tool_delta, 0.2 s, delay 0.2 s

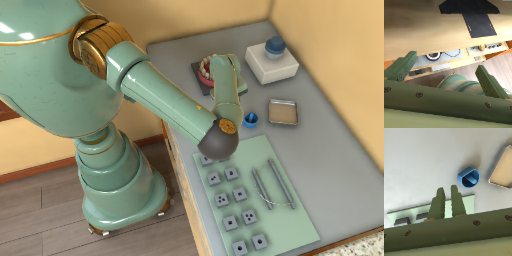R 136 800 621, 22 97 8, 89 -23 40, 12. L -253 983 858, 73 65 -19, -16 -11 -98, 110. Base. Camera 1787, 0 83 56, 100 1 0

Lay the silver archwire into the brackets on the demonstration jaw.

R439486497495499503500 L500499500 B500500500
